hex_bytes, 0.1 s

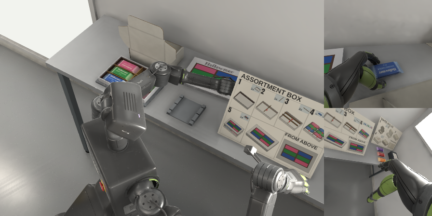R 330 1031 526, 0 100 0, 90 0 44, 96, tips 15 -12 123, 21 106 124, 4 106 125, -13 107 122, -28 104 102. L 416 1309 1122, 59 73 -35, -51 1 -86, 61, tips 15 -8 124, 23 -85 125, 7 -85 125, -10 -40 66, -21 -39 59. Base. Camera 1329, -3 76 64, 100 3 0

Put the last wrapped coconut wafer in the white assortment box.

8008008008008008000008008008008008008008008008008008008008008008007F780080280080080061D8027D780080081F80080081F800800800800800800800800800800
